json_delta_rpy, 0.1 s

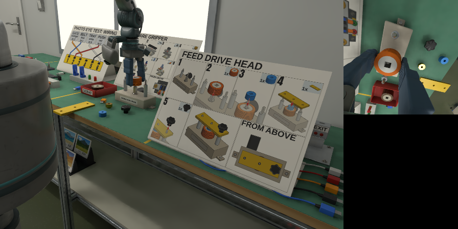R 578 73 95, 0 0 -100, -100 0 0, 56. Base. Camera -149 -643 364, 77 53 -37, 59 -81 6

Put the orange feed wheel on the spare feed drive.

{"arm": {"position": {"x": -0.6, "y": 0.4, "z": -1.2}, "grip": 0.52}}
